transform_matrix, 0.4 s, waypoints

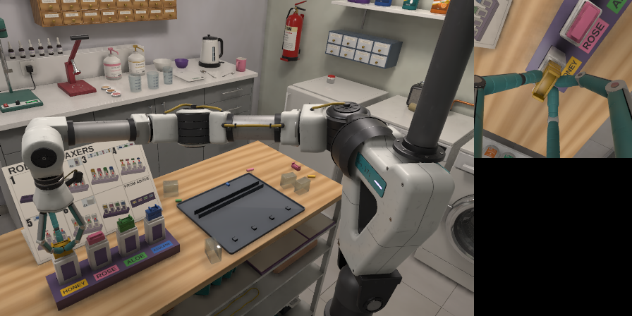R 722 -177 154, 5 -4 -100, -55 83 -6, 13, tips 0 -21 198, 6 5 197, -8 5 197. Base. Camera 395 517 811, -13 -86 -49, -99 11 6
matrix: -0.832 -0.552 0.053 0.722 -0.554 0.831 -0.041 -0.177 -0.021 -0.063 -0.998 0.154; gripper: 0.013; thumb: 0.000 -0.021 0.198; index: 0.006 0.005 0.197; middle: -0.008 0.005 0.197
base: 0.000 0.000 0.000

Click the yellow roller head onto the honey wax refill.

matrix: -0.832 -0.553 0.040 0.722 -0.554 0.832 -0.032 -0.177 -0.015 -0.048 -0.999 0.147; gripper: 0.011; thumb: 0.001 0.006 0.189; index: -0.004 -0.018 0.188; middle: 0.001 -0.013 0.190
